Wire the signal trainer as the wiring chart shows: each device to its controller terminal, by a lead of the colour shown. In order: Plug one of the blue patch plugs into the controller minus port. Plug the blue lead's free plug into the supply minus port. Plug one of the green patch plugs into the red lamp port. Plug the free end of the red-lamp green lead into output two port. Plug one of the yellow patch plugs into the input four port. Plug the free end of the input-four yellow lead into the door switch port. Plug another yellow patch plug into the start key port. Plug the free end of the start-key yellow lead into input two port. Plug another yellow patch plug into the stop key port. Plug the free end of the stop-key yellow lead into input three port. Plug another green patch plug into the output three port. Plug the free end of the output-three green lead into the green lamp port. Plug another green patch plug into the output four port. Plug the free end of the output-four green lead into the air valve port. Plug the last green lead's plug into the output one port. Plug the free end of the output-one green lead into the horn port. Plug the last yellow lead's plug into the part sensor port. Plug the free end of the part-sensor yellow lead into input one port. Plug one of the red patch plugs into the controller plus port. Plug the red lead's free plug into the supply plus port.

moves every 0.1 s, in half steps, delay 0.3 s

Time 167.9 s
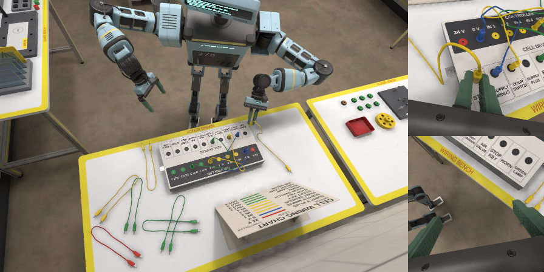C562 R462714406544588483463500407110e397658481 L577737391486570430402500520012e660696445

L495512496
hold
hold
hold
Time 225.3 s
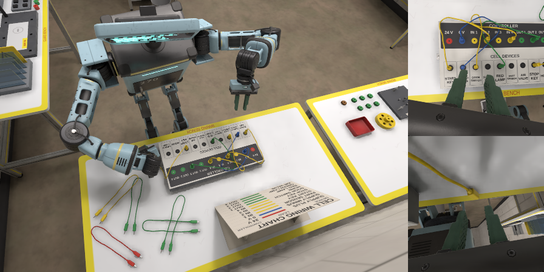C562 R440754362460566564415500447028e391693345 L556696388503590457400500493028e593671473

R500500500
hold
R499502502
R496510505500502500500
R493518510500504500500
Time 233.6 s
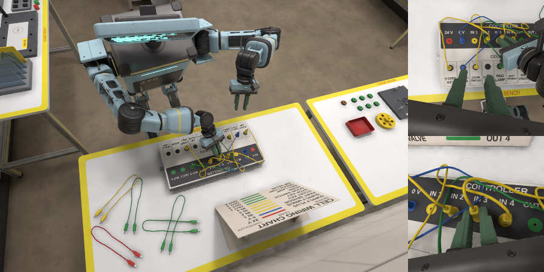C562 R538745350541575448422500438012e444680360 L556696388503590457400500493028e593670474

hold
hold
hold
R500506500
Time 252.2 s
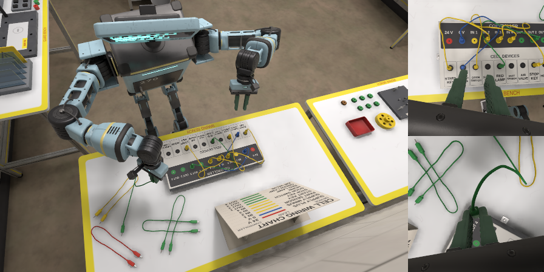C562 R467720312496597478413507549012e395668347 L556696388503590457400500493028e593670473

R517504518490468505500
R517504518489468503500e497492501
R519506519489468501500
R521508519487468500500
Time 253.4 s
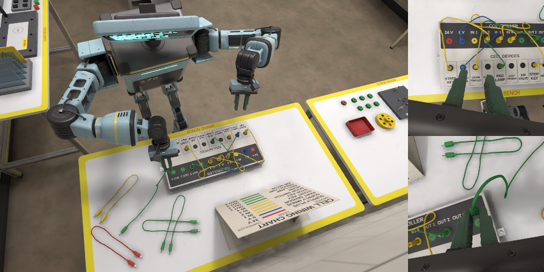C562 R480724325517587455403506476012e394667347 L556696388503590457400500493028e593670474

R523510520486468498500e496502501
R522512522486468498500 Le501506498
R520512521488470498500
R522510517490474497500
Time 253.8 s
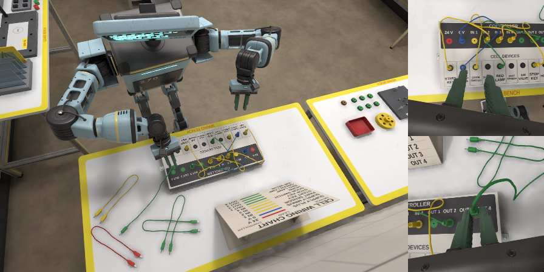C562 R485726329530582452412505453012e393669347 L556696388503590457400500493028e593670474

R518532516494480498500
R519530512494486498500
R516534509496492499500
R513532506
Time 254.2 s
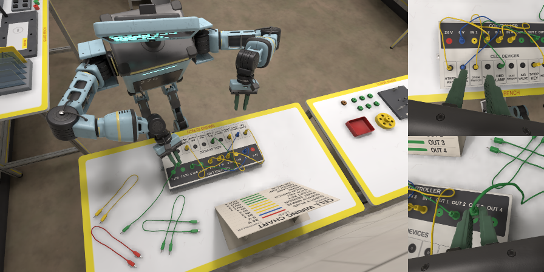C562 R489729333541578453424501435012e392669347 L556696388503590457400500493028e593670474

R510524503
R506514500
R502508501
hold
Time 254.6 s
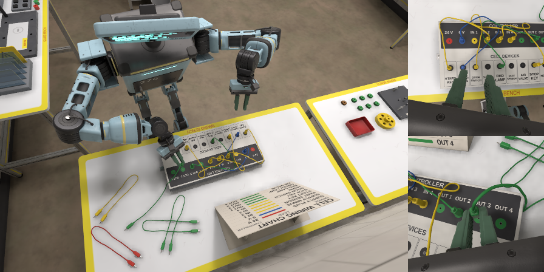C562 R493736335544577453427500431012e395674346 L556696388503590457400500493028e593670474

hold
hold
R500508500 Le501510496
R499516502
R499522502
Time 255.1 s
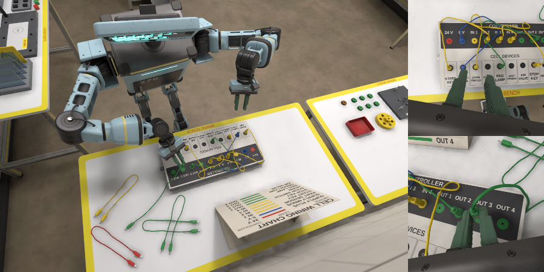C562 R493738335544577453427500431012e396675346 L556696388503590457400500493028e593670474

R500520500
R500520500
R500516500
R500512500
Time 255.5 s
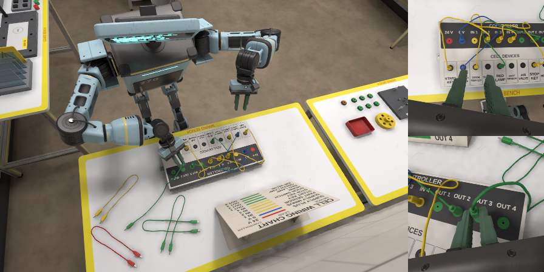C562 R493741335544577453427500431012e396677345 L556696388503590457400500493028e593672473

R500508500
R500506500
R500506500
R500506500
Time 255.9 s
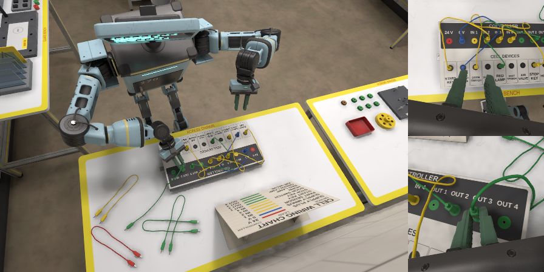C562 R493744335544577453427500431012e397680345 L556696388503590457400500493028e593671473

R500506500
R500506500
hold
R500504500
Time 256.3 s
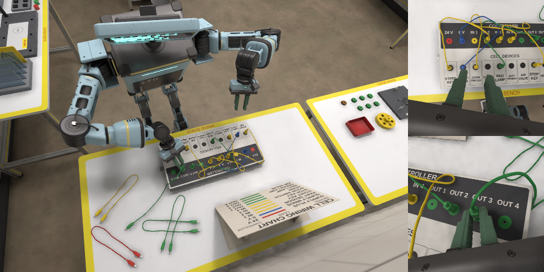C562 R493745335544577453427500431012e397681345 L556696388503590457400500493028e593671473

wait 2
R500506500
R500510500
R500514500
R500516500
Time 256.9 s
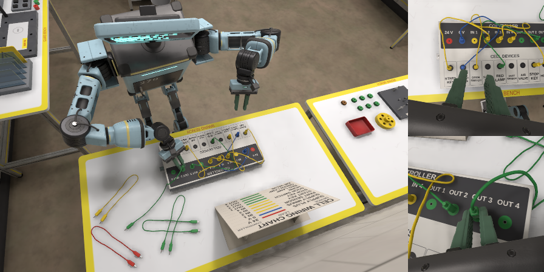C562 R493746335544576453427500431012e397681345 L556696388503590457400500493028e593671473

R500518500
R500522500
R500522500
R500522500
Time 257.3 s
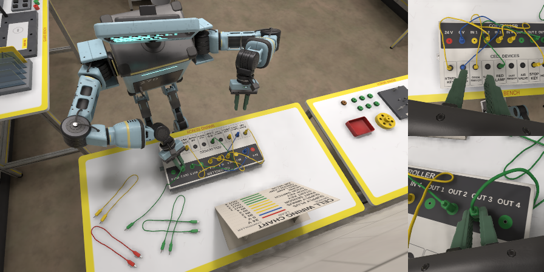C562 R493747335545576453427500431012e397682345 L556696388503590457400500493028e593671473

hold
hold
hold
R500512500
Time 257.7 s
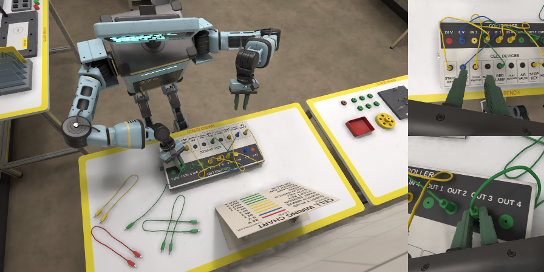C562 R493749335545575452427500431012e397683345 L556696388503590457400500493028e593671473

R500502500503500503516
R500500500
hold
hold
hold
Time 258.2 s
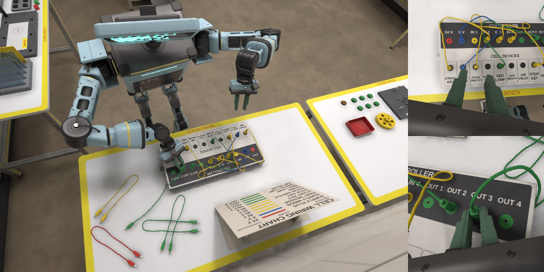C562 R493749335544576453427500431020e397683345 L556697388503590457400500493028e593672473

hold
R497492503
R493482508
R487472513
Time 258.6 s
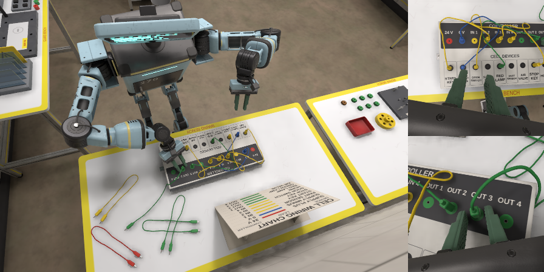C562 R493749335544577453427500431028e397683345 L556696388503590457400500493028e593671473

R484462516
R480448517
R476438515
R475426505502504501500
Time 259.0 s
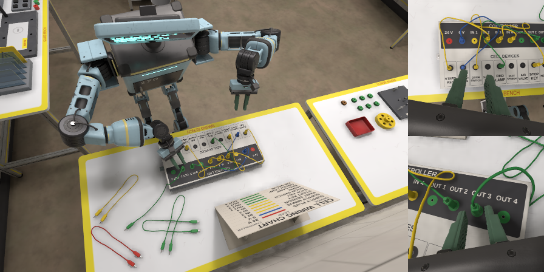C562 R491744337544577453427500431028e396681345 L556696388503590457400500493028e593671473

R475422494504508501500
R476440488508516501500e482458509
R478464484511528499500 Le500500500
R481476481513534500500
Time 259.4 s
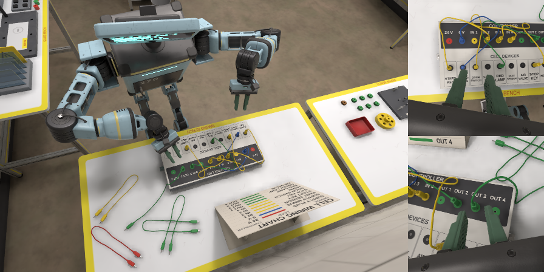C562 R486729339543577453426500433028e390673346 L556696388503590457400500493028e593671473

R482488484514532502500
R484482484513532500500
R481490486513534500500e510486503
R481490486512534502500
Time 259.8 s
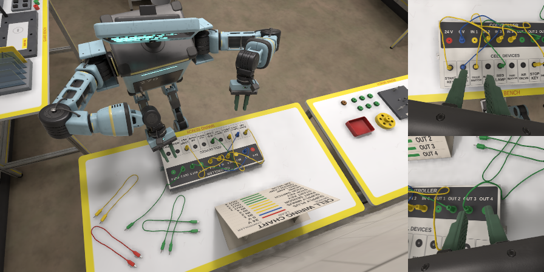C562 R481721335532582452412506452028e388667347 L556696388503590457400500493028e593672473

R481490486512532502500
R484492484513532500500
R484494484513534500500
R483494486513532500500
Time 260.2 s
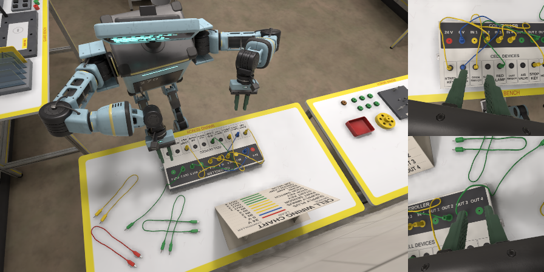C562 R477719333521586453404509473028e390665348 L556696388503590457400500493028e593672473

R483492486513532500500
R483492486514532502500
R483492486514534502500
R483492486513534500500
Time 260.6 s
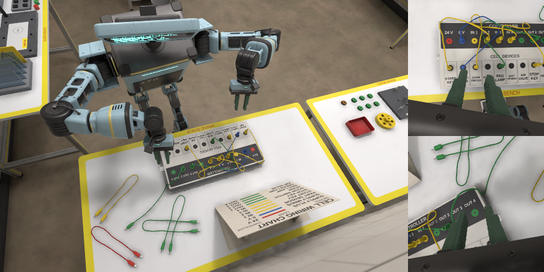C562 R474717330510590458401511498028e391664348 L556696388503590457400500493028e593672473

R483492488511532499500
R483494488511532499500
R485494487511534497500e503494503
R486496485512534495500 Le499498502
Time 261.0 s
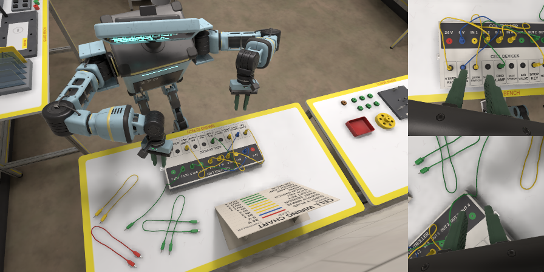C562 R470715327500594466403509524028e393663348 L556696388503590457400500493028e593672473

R486496485510532495500
R486496485508532494500
R485502487508534494500
R488498486507534492500
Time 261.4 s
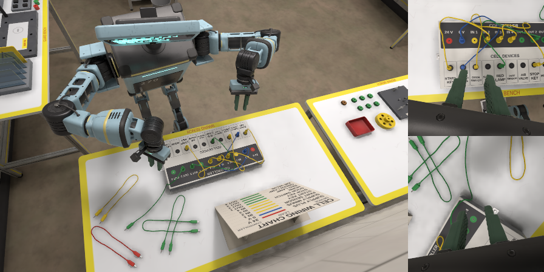C562 R467714324495597475413508549028e393663348 L556696388503590457400500493028e593672473

R488500486505532491500
R486502485505532491500
R486502485506534489500
R488504486504534489500
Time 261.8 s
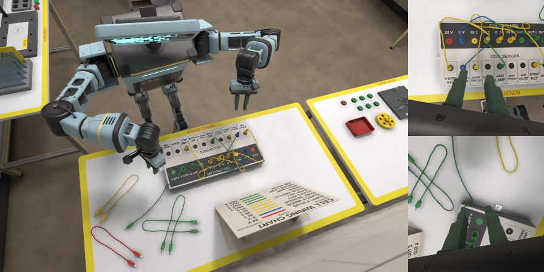C562 R464714321495598482429509569028e392664348 L556696388503590457400500493028e593671473

R488506484502532488500
R488506484502532488500
R490504484502530488500
R495502490501518492500
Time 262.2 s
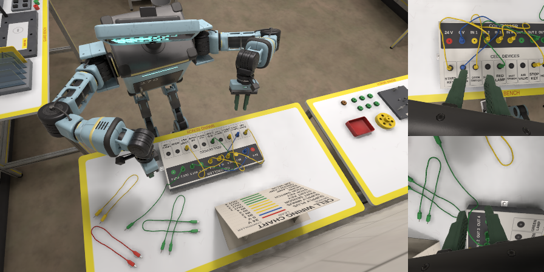C562 R461715318499599486449512585028e388665348 L556696388503590457400500493028e593671473

R499500497499506497500
R500500500
hold
R499502497500502500500
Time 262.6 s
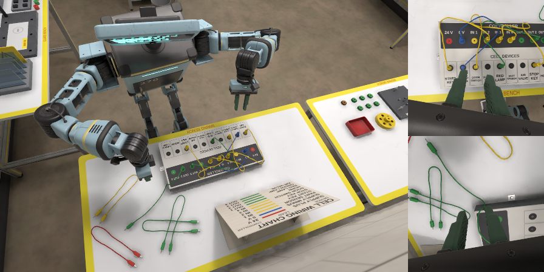C562 R459715315503599486466514593028e385667348 L556696388503590457400500493028e593671473

R496504492500514494500
R494506487499526489500
R490506484500530487500
R491506482499532485500
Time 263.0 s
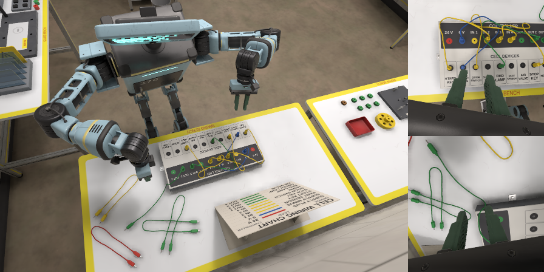C562 R459716314503599486468515594028e385667348 L556696388503590457400500493028e593671473

R491508482499532485500
R489506482499532485500e478502503
R489506482499532485500
R491508482498532487500
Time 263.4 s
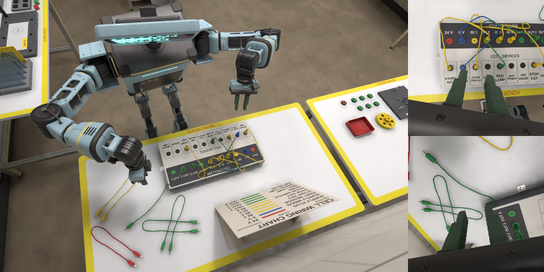C562 R457717311510598483492517598028e380669348 L556696388503590457400500493028e593671473

R491510482498532487500
R492506480499532485500
R490506480499532485500
R487508481498532487500
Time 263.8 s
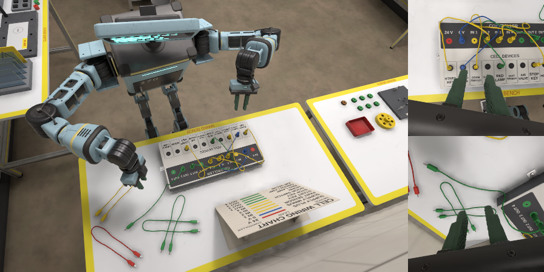C562 R455719307516596479518518597028e376670349 L556696388503590457400500493028e593671473

R489508482498532487500
R489508482498532487500
R489508482498532487500
R489508482496532486500
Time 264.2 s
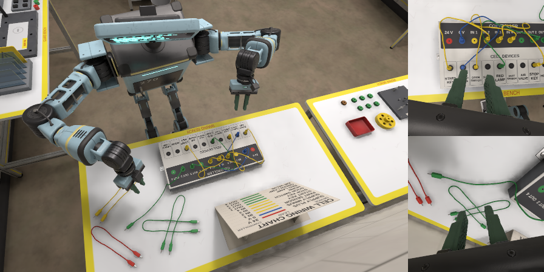C562 R452720303520594473543516589028e372672350 L556696388503590457400500493028e593671473

R489506482496532486500
R491508482496532486500e491500503
R491508482497534489500
R489508482497534489500
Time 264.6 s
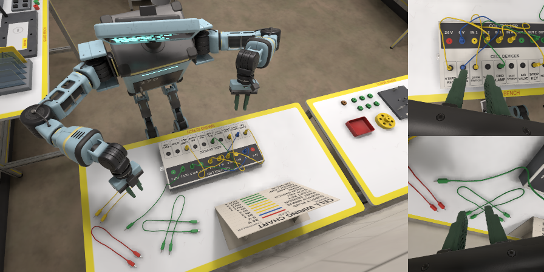C562 R450722298523591465567511573028e367675351 L556696388503590457400500493028e593671473

R488510484495532490500
R488508486495532490500
R490508486495534490500
R492510487494534492500
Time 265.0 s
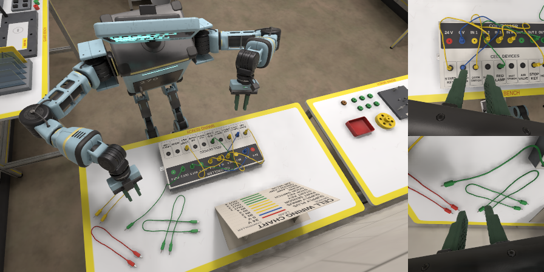C562 R447724295521588457584507554028e366675351 L556696388503590457400500493028e593671473

R493512489494534494500
R493512489491534495500
R492512491490534497500e517498493
R492512491492534499500
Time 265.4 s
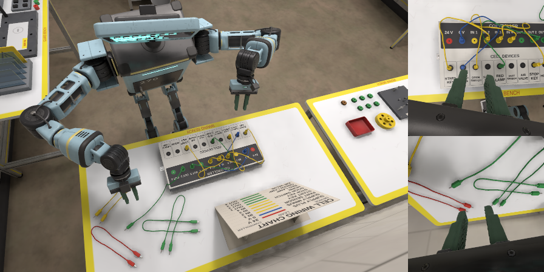C562 R446726292515585450594503533028e366677351 L556696388503590457400500493028e593671473

R492510493492534499500
R492508493492534499500
R491516495491534501500
R493514496491534501500
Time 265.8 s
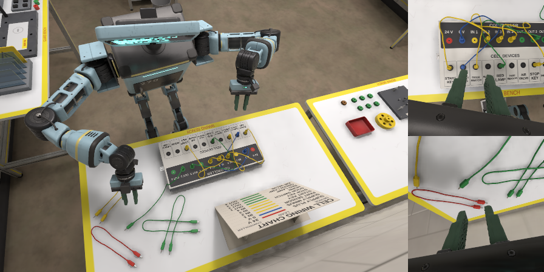C562 R444728290503581442600502508028e370677350 L556696388503590457400500493028e593672473

R495510496492530499500
R495510496494528500500
R495510496496524501500
R497506497496518501500
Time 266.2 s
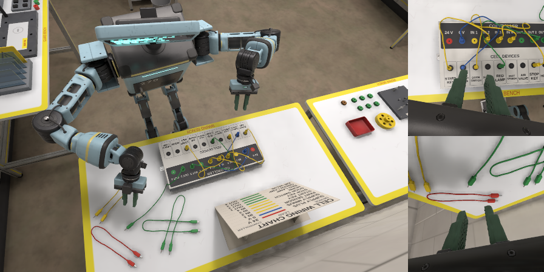C562 R442731289487577438598502482028e376679348 L556696388503590457400500493028e593672473

R494504498496514499500
R496504501496510499500
hold
hold
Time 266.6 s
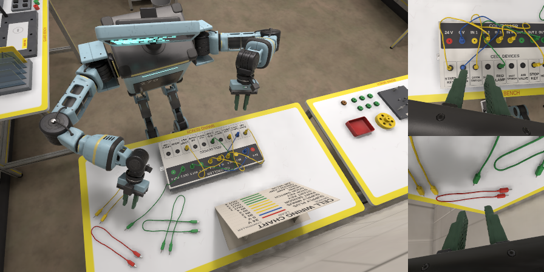C562 R441733288477575438594501466028e381680346 L556696388503590457400500493028e593672473

hold
R501506492500506500500
R501512484499510502500e524500497
R501518477499514502500
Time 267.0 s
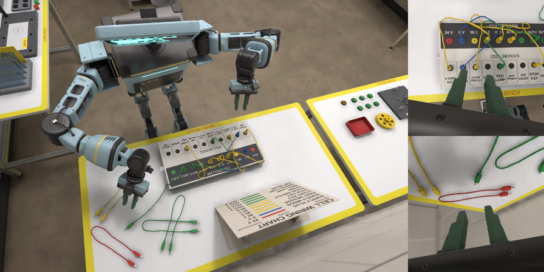C562 R441733288475574438593500463028e382680346 L556696388503590457400500493028e593672473

R501522471497518501500
R501532465497524501500
R502532461497526501500
R502542469497520501500
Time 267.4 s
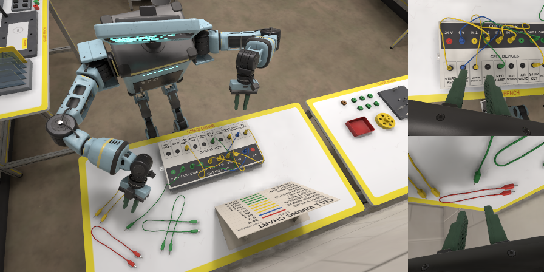C562 R441736284469574440589500455028e386681346 L556696388503590457400500493028e593671473

R500550479497514501500
R499548489
R501542498
R500530500
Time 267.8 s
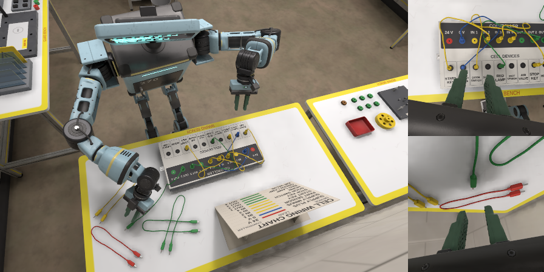C562 R441745277459572445581501441028e397687345 L556696388503590457400500493028e593671473

R500520500
R500508500
hold
hold
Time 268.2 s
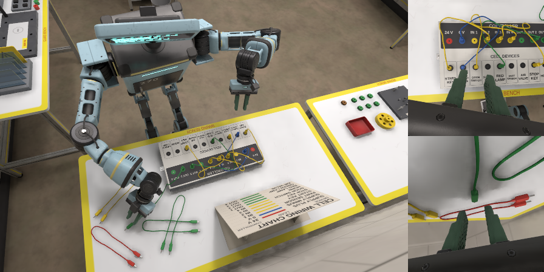C562 R441753276458572445580501440028e401692345 L556696388503590457400500493028e593671473

R497508497500502500500
R494516492
R493522489
R491524489
R489524488498502499500
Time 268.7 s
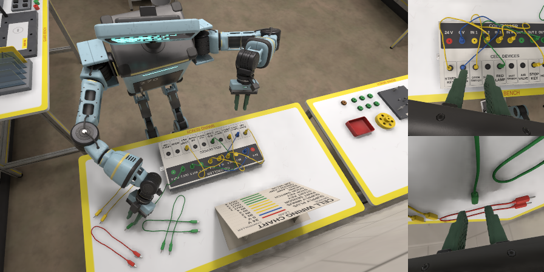C562 R441754276458572445579501439028e401693345 L556696388503590457400500493028e593671473

R491522489
R493516489500500500500
R494512492
R496510494
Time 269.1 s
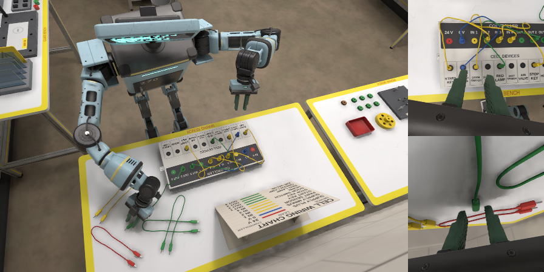C562 R439759274457572445579500438028e402696346 L556696388503590457400500493028e593671473

R497506497
R499502497
hold
hold
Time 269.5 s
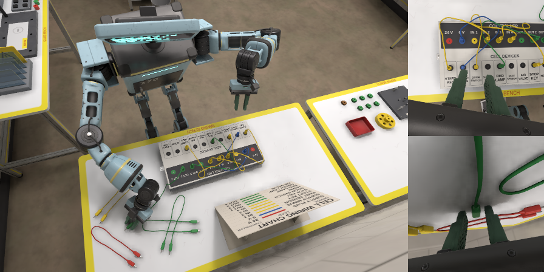C562 R437762272457572445579500438028e403698346 L556696388503590457400500493028e593671473

R500500500500500500472
hold
hold
hold
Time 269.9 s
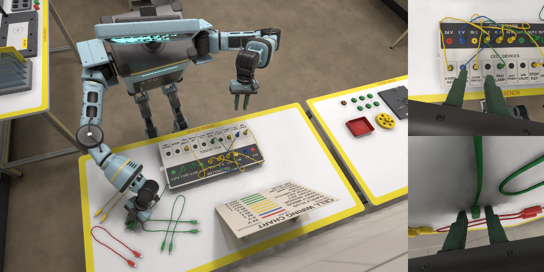C562 R437762272457572445579500439024e403698346 L556696388503590457400500493028e593671473

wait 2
R501486503
R503470505
R502456507
R504448508
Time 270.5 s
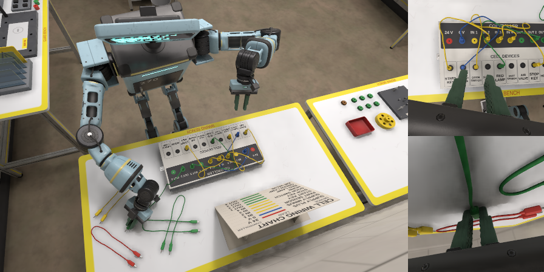C562 R437762272457572445579500439012e403698346 L556696388503590457400500493028e593671473

R505438512502494501500
R508434515504488499500e472454495
R509442518506480500500
R508454520508472501500
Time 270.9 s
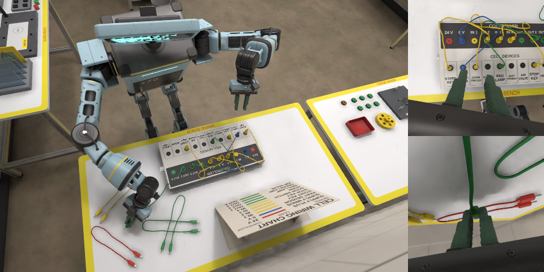C562 R438754273457572445579500439012e400693345 L556696388503590457400500493028e593671473

R508464520509468499500
R508472520511466499500
R509476518511466499500
R509478518511468499500
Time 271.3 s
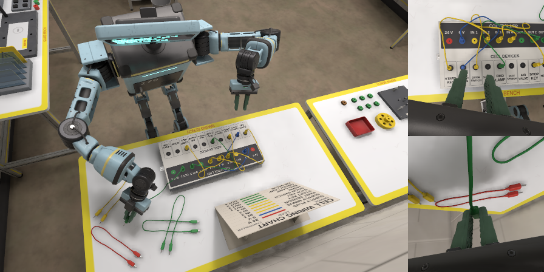C562 R440741277466574442587502451012e392685345 L556696388503590457400500493028e593672473

R508480520511468499500
R508478520509466499500
R508480520509466499500
R508482520511466499500
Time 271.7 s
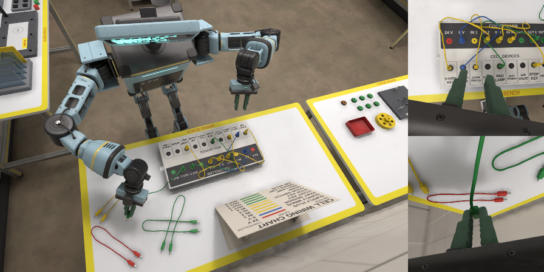C562 R442736281481579442597505475012e383681346 L556696388503590457400500493028e593672473

R508480520510466501500
R508480520510466501500e476484509
R510480522511466499500 Le500498500
R510482522509468499500e479490508
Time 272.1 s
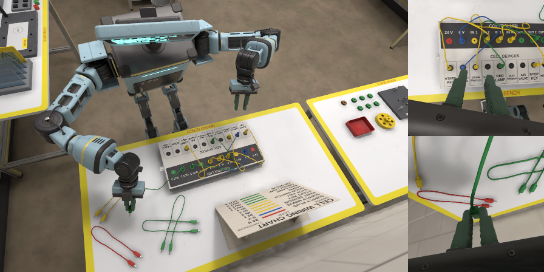C562 R444731285496583444600505501012e376679348 L556696388503590457400500493028e593672473

R505492523510468503500 Le501508498
R508476520508466502500e487486506
R507492525509466505500 Le501506498
R510480522507466504500e492488504
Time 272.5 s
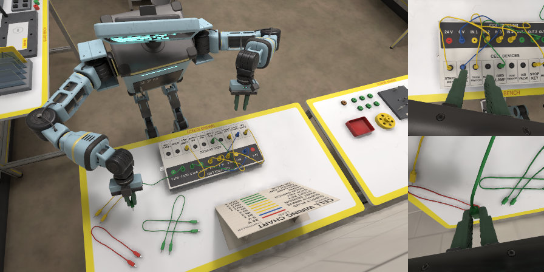C562 R445728290509587452596505526012e371677349 L556697388503591458400500493028e593671473

R504500527510466509500
R508484521506466506500
R507496525506468508500
R507492523506468508500
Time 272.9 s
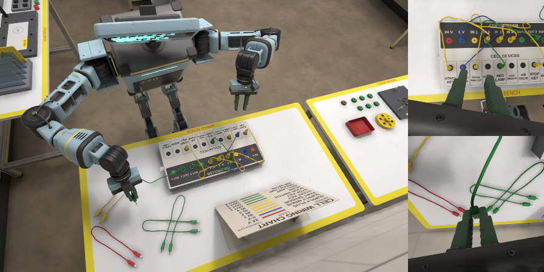C562 R447724295518590460586505550012e368676350 L556697388503591458400500493028e593671473

R507492523505468510500
R509494524505468510500
R509494524503466509500
R507496523503466509500
